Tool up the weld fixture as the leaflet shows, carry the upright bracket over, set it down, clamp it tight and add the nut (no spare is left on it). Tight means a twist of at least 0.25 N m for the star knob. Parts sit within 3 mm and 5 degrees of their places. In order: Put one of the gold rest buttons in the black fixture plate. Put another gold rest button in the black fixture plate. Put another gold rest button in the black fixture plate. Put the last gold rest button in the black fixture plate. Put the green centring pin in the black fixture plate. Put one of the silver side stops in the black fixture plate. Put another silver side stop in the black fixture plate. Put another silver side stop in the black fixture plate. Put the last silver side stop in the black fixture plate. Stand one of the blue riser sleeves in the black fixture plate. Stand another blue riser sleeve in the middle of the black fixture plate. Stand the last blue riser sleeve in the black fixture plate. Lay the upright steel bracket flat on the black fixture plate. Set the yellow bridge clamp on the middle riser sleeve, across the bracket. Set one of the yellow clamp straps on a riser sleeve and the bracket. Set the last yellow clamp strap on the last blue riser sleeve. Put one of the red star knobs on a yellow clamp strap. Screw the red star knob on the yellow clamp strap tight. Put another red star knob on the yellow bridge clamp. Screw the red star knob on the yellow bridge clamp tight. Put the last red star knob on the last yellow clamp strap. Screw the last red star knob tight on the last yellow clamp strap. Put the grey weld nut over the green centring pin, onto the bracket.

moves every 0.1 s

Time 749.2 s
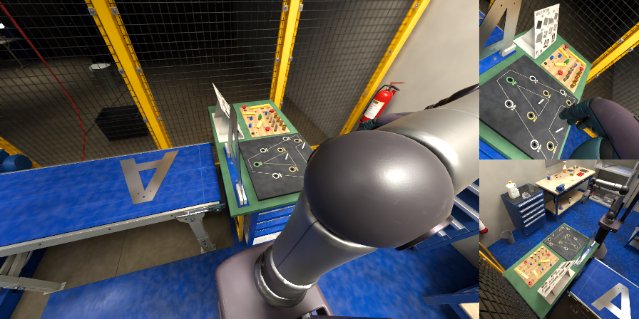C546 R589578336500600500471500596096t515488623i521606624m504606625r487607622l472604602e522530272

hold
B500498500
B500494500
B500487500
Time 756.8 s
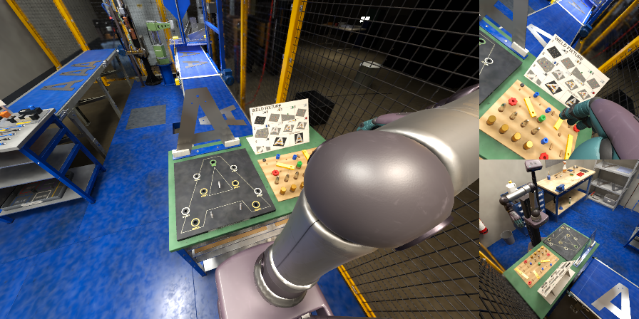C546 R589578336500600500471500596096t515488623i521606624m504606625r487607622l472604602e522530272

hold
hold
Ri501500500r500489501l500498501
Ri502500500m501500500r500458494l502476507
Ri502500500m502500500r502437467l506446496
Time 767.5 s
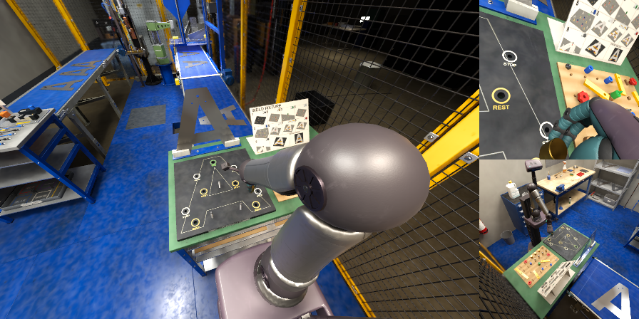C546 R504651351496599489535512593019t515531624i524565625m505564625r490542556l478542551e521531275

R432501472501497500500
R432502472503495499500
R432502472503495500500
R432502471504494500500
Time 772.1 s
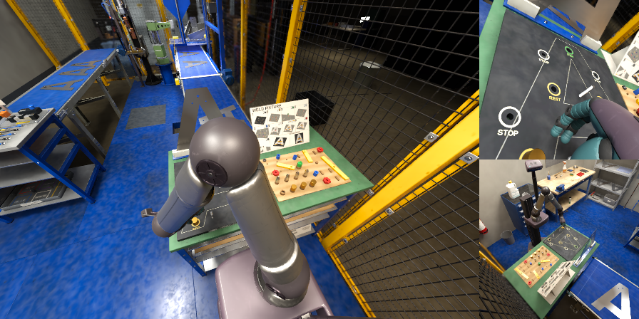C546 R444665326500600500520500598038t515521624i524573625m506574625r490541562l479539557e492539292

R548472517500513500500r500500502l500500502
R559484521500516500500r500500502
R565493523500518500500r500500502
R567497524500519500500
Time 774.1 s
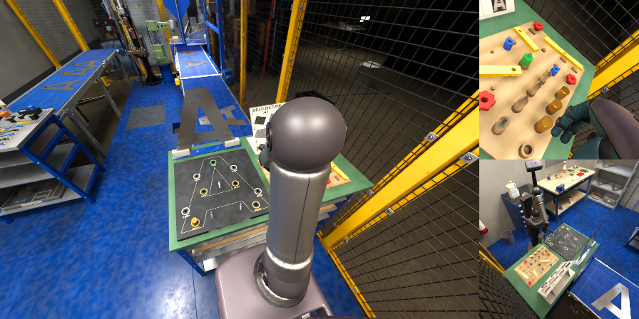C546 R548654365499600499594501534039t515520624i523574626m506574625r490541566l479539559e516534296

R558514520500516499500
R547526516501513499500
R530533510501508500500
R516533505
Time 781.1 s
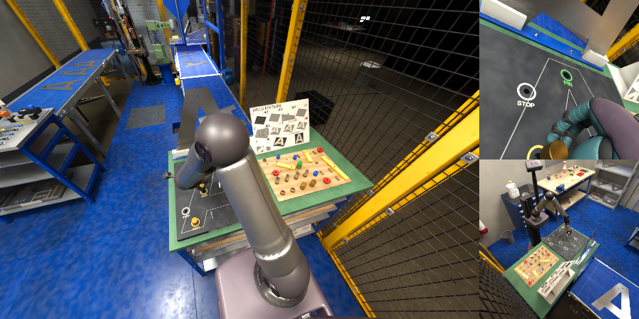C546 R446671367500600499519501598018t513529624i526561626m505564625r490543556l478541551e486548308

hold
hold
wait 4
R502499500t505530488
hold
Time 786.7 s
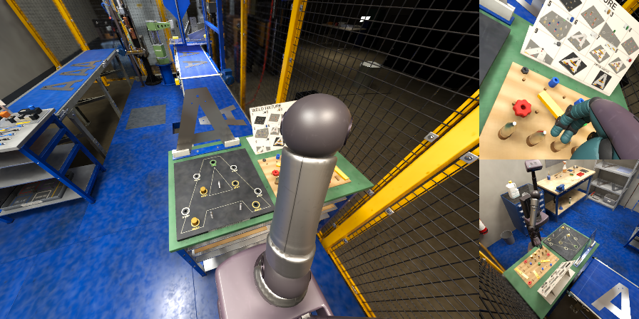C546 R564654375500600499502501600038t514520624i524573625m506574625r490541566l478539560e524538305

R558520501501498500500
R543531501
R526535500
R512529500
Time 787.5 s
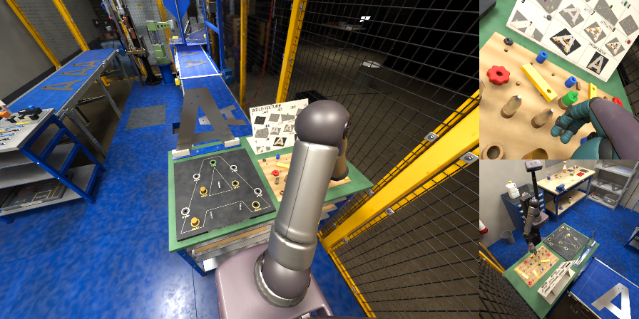C546 R580667375500600500500500600038t514520624i524573625m506574625r490541566l478539560e536547320

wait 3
R499499498500499500500
R498499498
hold
R499499499
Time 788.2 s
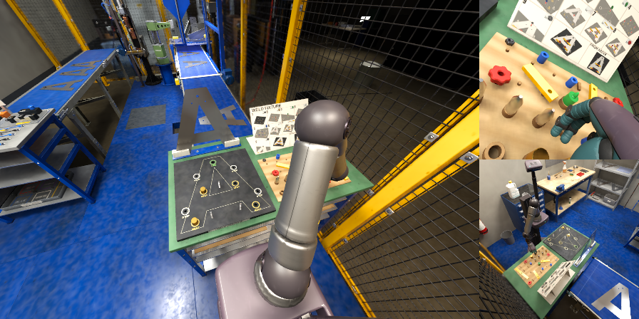C546 R580667375500600500499500600038t514520624i524573625m506574625r490541566l478539560e536547320

hold
hold
R500511499
R500523498
R500531498
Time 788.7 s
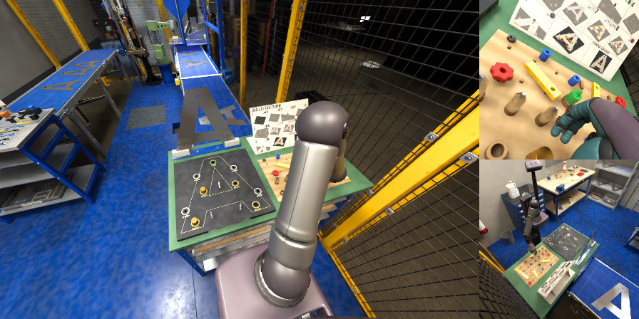C546 R580671375500600500499500600038t514520624i524573625m506574625r490541566l478539560e537549322

R500530498
R500521498
hold
hold
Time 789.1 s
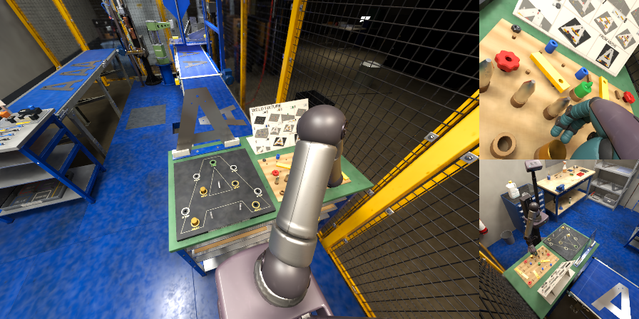C546 R580678375500600500499500600038t514520624i524573625m506574625r490541566l478539560e540553326

Rt501505500i500495500m500495500
R500500499t501511500i500489500m500488500
Rt500511500i500489500m500488500
Rt500510500m500495500
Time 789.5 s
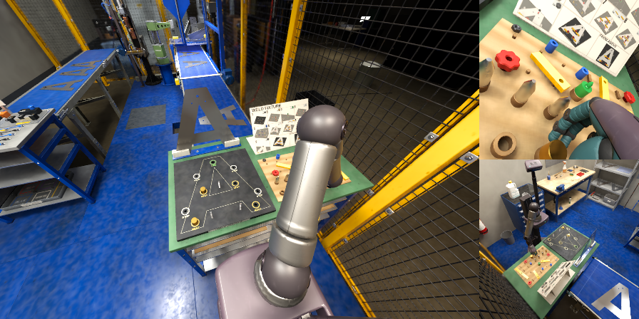C546 R580678375500600500499500600022t515528625i524565626m506565626r490541566l478539560e540553326

Rt500503499i499498499m500498499
Rt502515495i498493497m500493496r500500497l501501498
Rt503526490i497487496m500487494
Rt503529488i498486495m500486493r500500497l501501497
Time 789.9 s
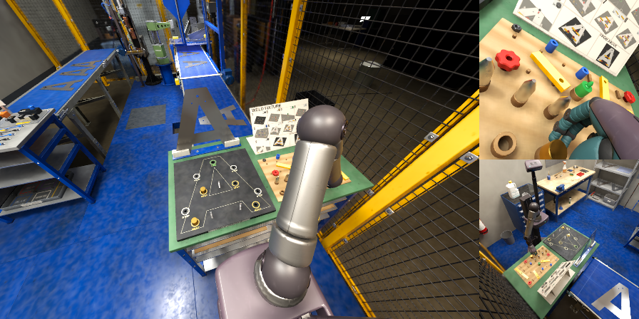C546 R580678375500600500499500600020t515529624i524564625m506564625r490541564l479539558e540553326

Rt503529489i498484495m499485494r500500497
Rl500500498
Rr500500497l500500498
Rr500500497l500500498
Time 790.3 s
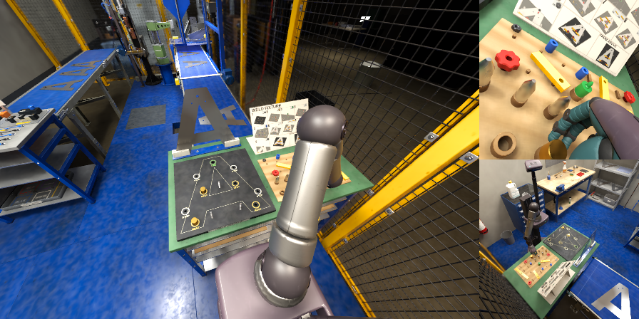C546 R580678375500600500499500600019t515529624i524564625m505563625r490541560l479540555e540553326

hold
Rt503529488r500501497l500501498
hold
R500494499
R500484499r499501498l500501498
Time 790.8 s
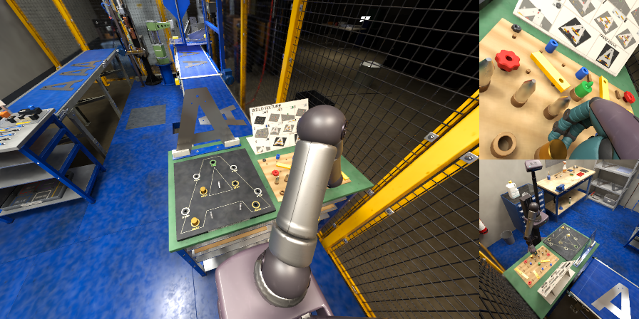C546 R580678375500600500499500600019t516530624i525564625m505563625r490541557l479541552e540553326

R500470499
R500458499
R494449499
R485444500500501500500
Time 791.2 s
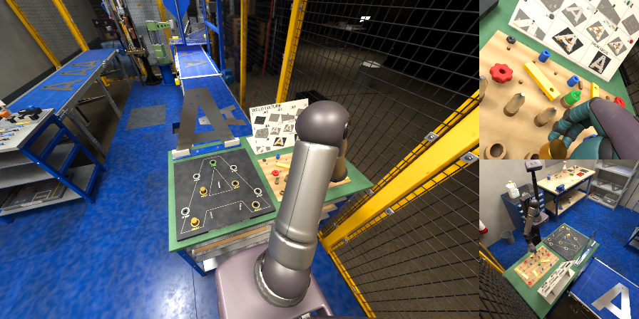C546 R580666375500600500499500600019t516530624i525564625m505563625r490542556l478542551e535547319

R468450501
R450466502500502500500
R437482502500502500500t502528489m501486494r500501500
R430493503499502500500
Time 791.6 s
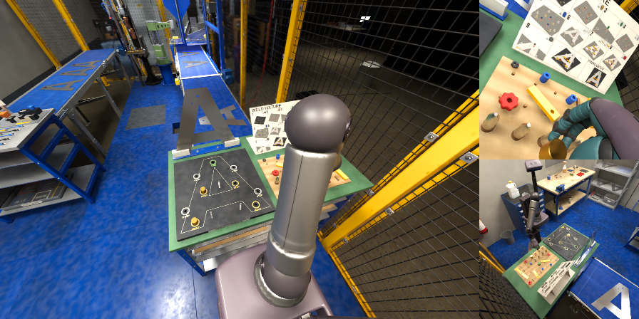C546 R566654376500600500501500600019t516530624i525564625m505563625r490542556l478542551e525538307

R427497503500502500500
R427499503500502500500
R426499503500502500500
R427499503500502500500
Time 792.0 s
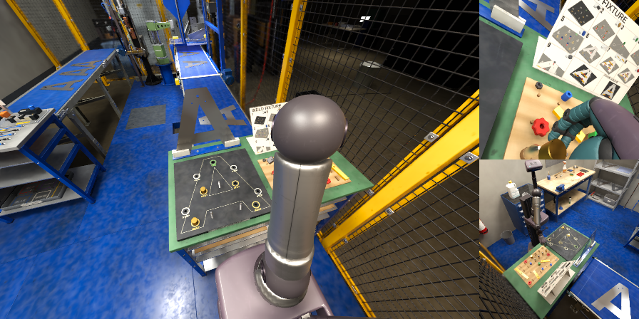C546 R543653377500600500503500600019t515530624i525564625m506563625r490543556l478542551e518535299

R430499503500502500500
R437499502500502500500
R442499502
R446499502500502501500
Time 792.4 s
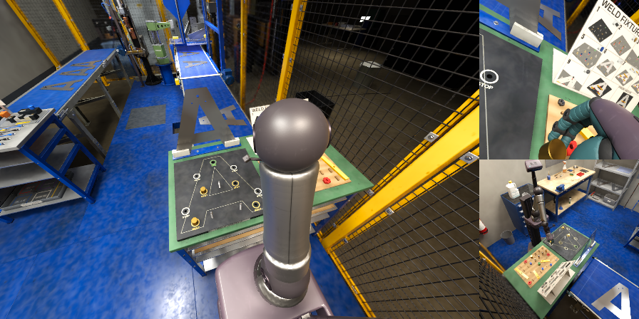C546 R523653378500600500505500600019t515530624i525564625m506563625r490543556l478542551e510535295

R446499502
R446500502500502500500
R442506503501502500500
R440513503501502500500e441523494
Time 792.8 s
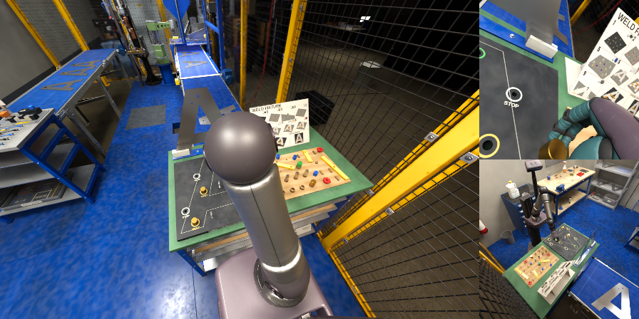C546 R503654380500600499508501600019t515530624i525564625m506563625r490543556l478542551e492539292

R449528502e462520509
R463540501500501500500e490514528
R481544500
R492538499
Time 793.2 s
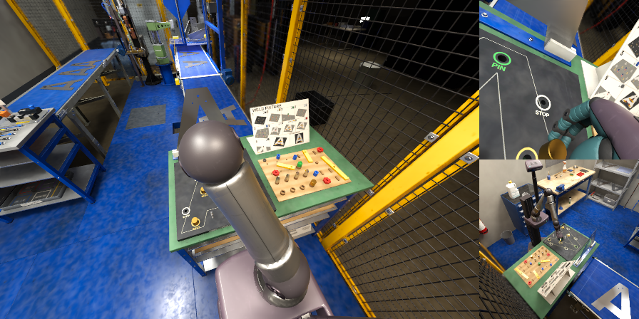C546 R490665380501600499509501600019t515530624i525564625m506563625r490543556l478542551e485544299

R497523499
R498511499
R499503499
hold
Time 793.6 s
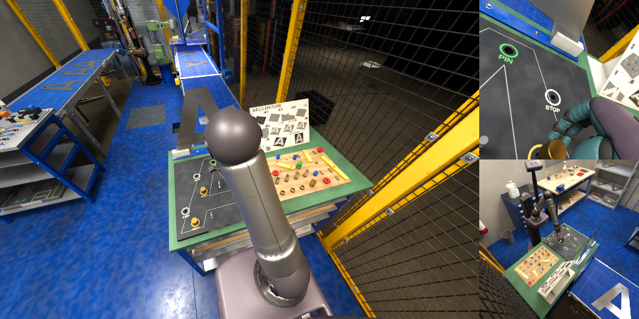C546 R488672380500600500509500600019t515530624i525564625m506563625r490543556l478542551e492544307

hold
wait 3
R502499500
R503499500
hold
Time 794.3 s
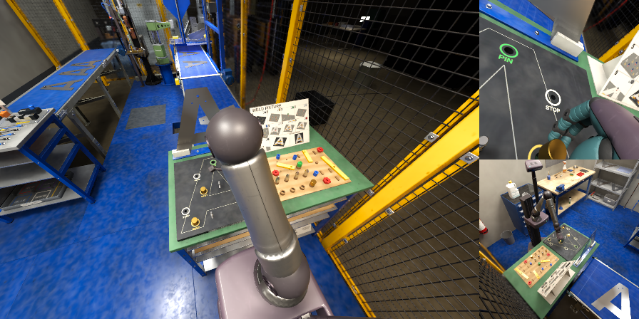C546 R488672380500600500509500600019t515530624i525564625m506563625r490543556l478542551e492544307

R502499499
hold
hold
R502504499
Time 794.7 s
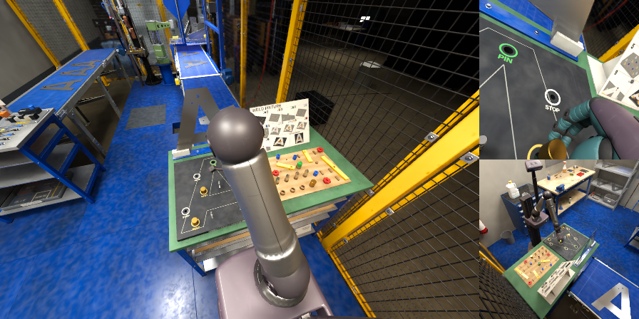C546 R488672380500600500509500600019t515530624i525564625m506563625r490543556l478542551e492544307

R502509499
R502513500
R501514500t503528489i496483494
R501513500
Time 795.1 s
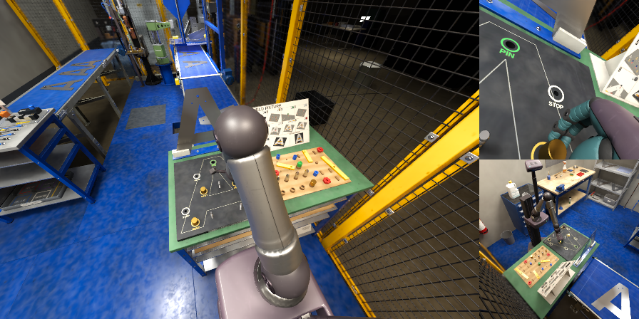C546 R489676380500600500509500600019t516530624i524564625m506563625r490543556l478542551e495546312

R500511499
R501507499
hold
hold
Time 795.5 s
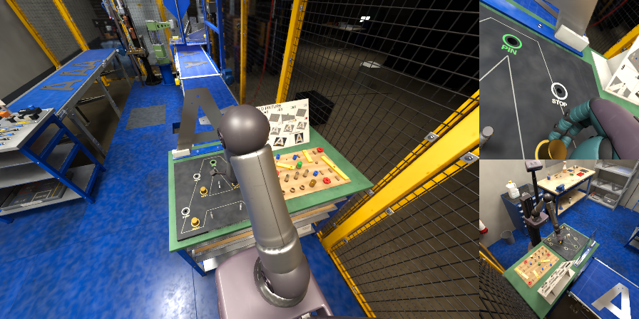C546 R489678380500600500509500600019t516530624i524564625m506563625r490543556l478542551e496547315

hold
R501501499t502522493i498487496m500490496
Rt500508498i499496499m500496499
Rt500499500i500501500m500501500
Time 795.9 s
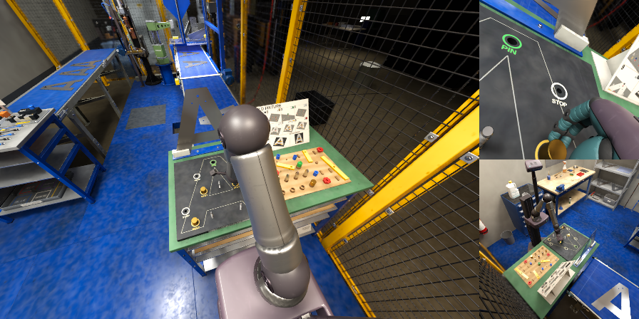C546 R489678381500600500509500600021t516529624i524564625m506564625r490543556l478542551e496547315

Rt500497500i500503500m500503500
Rt500496500i500505500m500505500
Rt500496500i499505500m500506500r500498504l500499504
Ri499503500m500504500r500499504l500499503
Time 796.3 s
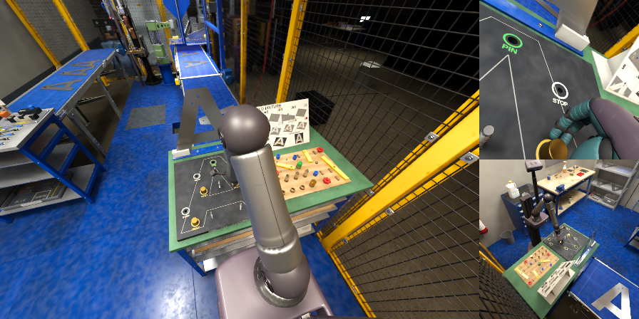C546 R489679380500600500509500600031t515524624i524570626m506570625r490541558l478541553e496547315

Rm500501500r500498507l501498506
R501497500t500496500i500503500m500503500l500499503
R501487500r500500503l500500503
R501475500r500500502l500500502
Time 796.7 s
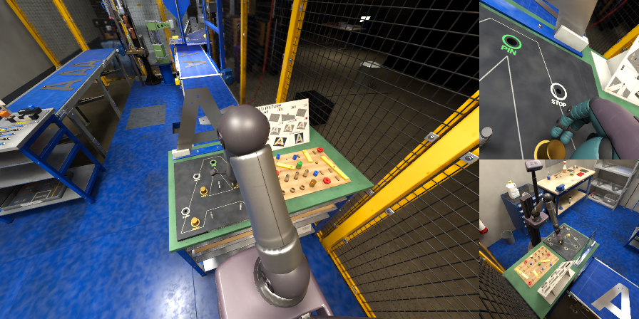C546 R489677380500600500509500600037t515521624i524573626m506573625r490541564l478540557e496547314

R501470499r500500502l501499502
R501472498l501500501
R501476499r500500501l501500501
R501477500r500500501
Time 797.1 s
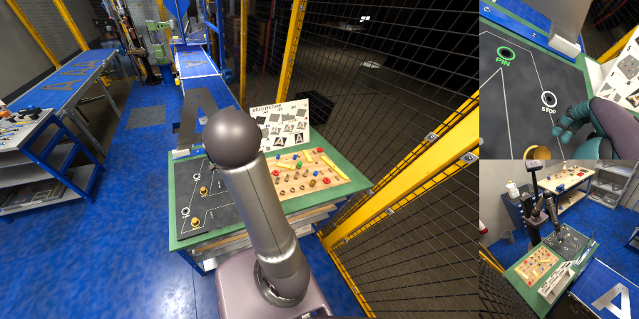C546 R489668380500600500509500600038t515520624i524573626m506573625r490540566l479539559e491543304

R502475500
R514470500
R530467499
R550474499500499500500
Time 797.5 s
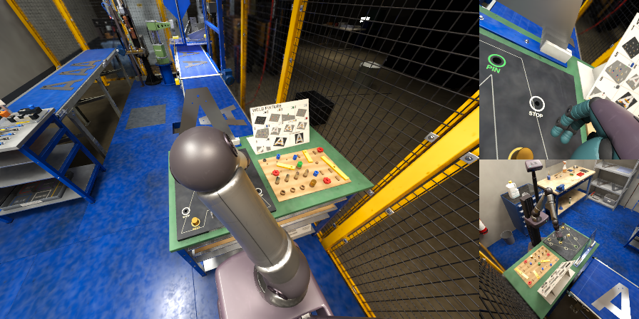C546 R494659381500600500509500600038t515520624i524573626m506573625r490540566l479539559e481544294

R563484499
R569492499500498500500
R570495499
R571496498501498500500
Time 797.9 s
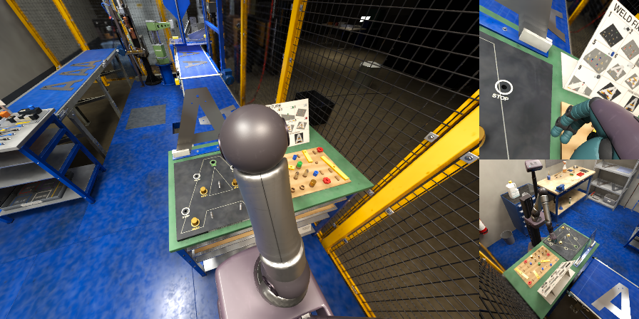C546 R515656380500600499507501600038t515520624i524573626m506573625r490540566l479539559e499538297

R571497498501498500500
R571497498501498500500
R571497498500498500500
R571497498500498500500
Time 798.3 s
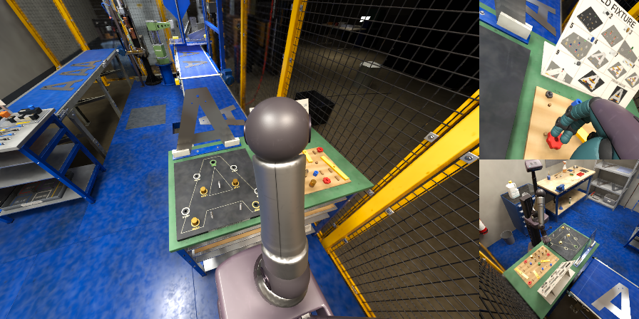C546 R538655380500600500505500600038t515520624i524573626m506573625r490540566l479539559e509537302

R571498498500498500500
R571498498500498499500
R570498498500498499500
R570497497500498500500
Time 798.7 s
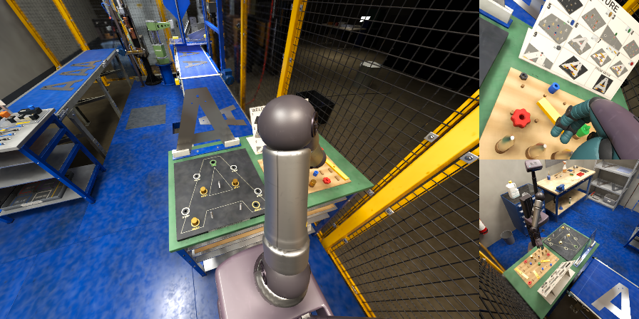C546 R561655380500600500503500600038t515520624i524573626m506573625r490540566l479539559e515541311

R570497497500498500500
R571499497500498500500
R569502498
R561513498500499500500
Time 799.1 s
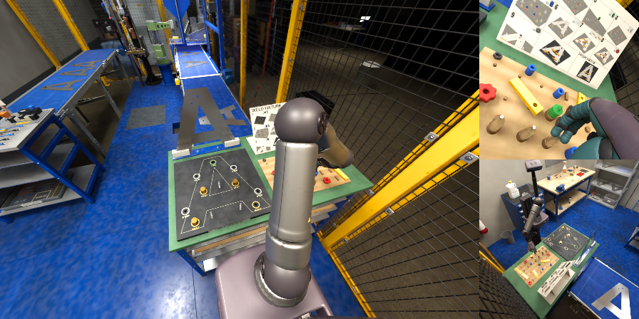C546 R584655380500600500501500600038t515520624i524573626m506573625r490540566l479539559e524547321

R550525498500499500500
R533533498
R518533498
R507524499
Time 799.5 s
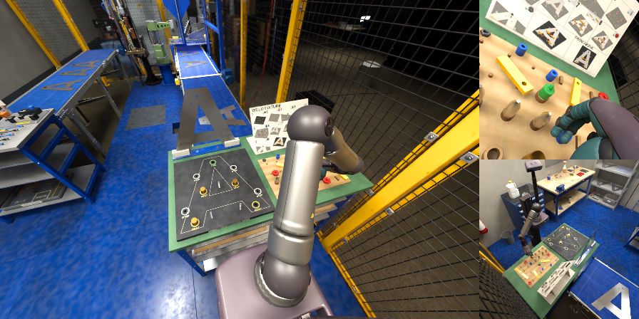C546 R594665379499600499500501600038t515520624i524573626m506573625r490540566l479539559e535555330

hold
hold
hold
hold
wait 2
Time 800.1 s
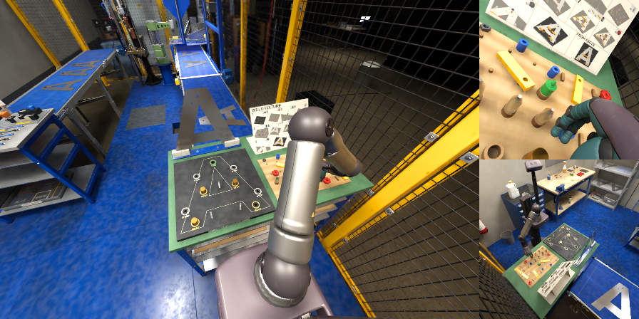C546 R595667379500600499500501600038t515520624i524573626m506573625r490540566l479539559e536557331

R499499498
R498499498
hold
hold
hold
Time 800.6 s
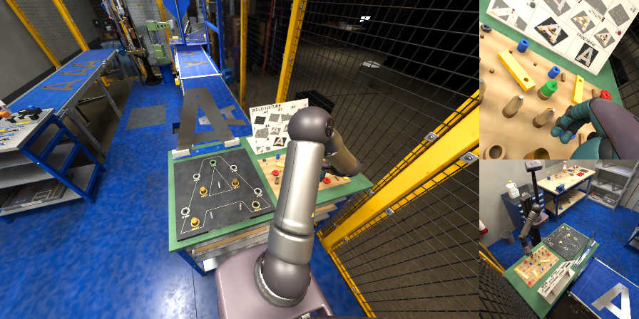C546 R594667379500600499500501600038t515520624i524573626m506573625r490540566l479539559e536557331

hold
R500511499
R500522498
R500530498
R500530498
